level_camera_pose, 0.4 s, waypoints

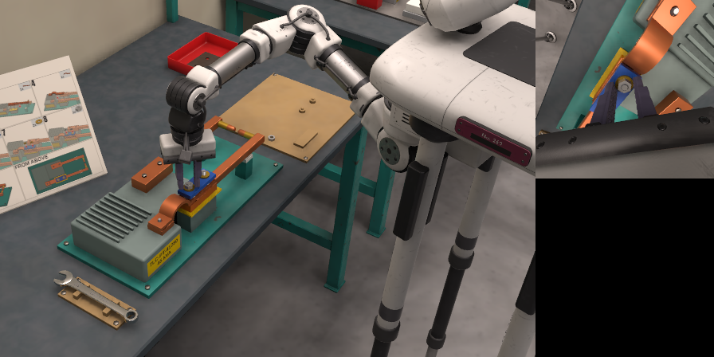R -126 1054 1269, 0 100 -1, -96 0 -27, 25. Base. Camera 2044, 3 63 77, 100 -5 0
R468764567500600499404500473025 B500500500

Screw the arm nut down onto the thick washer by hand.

R469764567500600499403500474033
